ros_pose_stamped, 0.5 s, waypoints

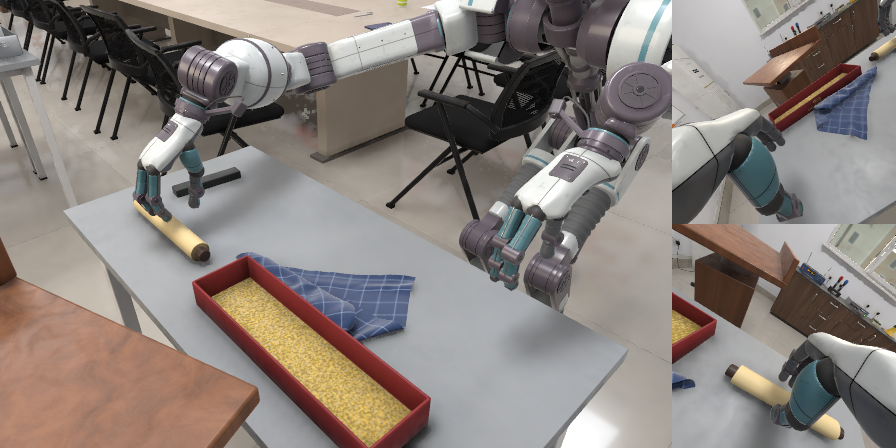R 980 -266 857, 0 1 -100, 100 0 0, 40, tips 21 27 154, 30 87 155, 6 87 155. L 707 303 906, 10 -1 -100, -99 4 -10, 92, tips 21 -4 153, 30 -116 154, 6 -116 154. Base. Camera 1302 581 1363, -54 -64 -55, -76 65 -2
right_pose: {position: {x: 0.9801, y: -0.2663, z: 0.8567}, orientation: {x: -0.706, y: -0.708, z: -0.003, w: 0.002}}
right_gripper: {position: 0.0400}
right_thumb: {thumb_x: 0.0213, thumb_y: 0.0269, thumb_z: 0.1537}
right_index: {index_x: 0.0301, index_y: 0.0874, index_z: 0.1547}
right_middle: {middle_x: 0.0059, middle_y: 0.0870, middle_z: 0.1550}
left_pose: {position: {x: 0.7070, y: 0.3026, z: 0.9064}, orientation: {x: -0.691, y: 0.721, z: -0.037, w: 0.031}}
left_gripper: {position: 0.0919}
left_thumb: {thumb_x: 0.0212, thumb_y: -0.0037, thumb_z: 0.1533}
left_index: {index_x: 0.0298, index_y: -0.1159, index_z: 0.1545}
left_middle: {middle_x: 0.0062, middle_y: -0.1161, middle_z: 0.1542}
base: {forward: 0.0000, left: 0.0000, turn_left: 0.000}

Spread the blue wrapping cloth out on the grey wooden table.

right_pose: {position: {x: 0.9620, y: -0.2109, z: 0.8567}, orientation: {x: -0.706, y: -0.709, z: 0.001, w: 0.000}}
right_gripper: {position: 0.0327}
right_thumb: {thumb_x: 0.0213, thumb_y: 0.0309, thumb_z: 0.1532}
right_index: {index_x: 0.0301, index_y: 0.0847, index_z: 0.1542}
right_middle: {middle_x: 0.0058, middle_y: 0.0858, middle_z: 0.1550}
left_pose: {position: {x: 0.7468, y: 0.2416, z: 0.8964}, orientation: {x: -0.777, y: 0.630, z: -0.012, w: 0.011}}
left_gripper: {position: 0.0548}
left_thumb: {thumb_x: 0.0211, thumb_y: -0.0226, thumb_z: 0.1533}
left_index: {index_x: 0.0297, index_y: -0.0966, index_z: 0.1545}
left_middle: {middle_x: 0.0062, middle_y: -0.0952, middle_z: 0.1542}
base: {forward: 0.0008, left: 0.0004, turn_left: 0.001}
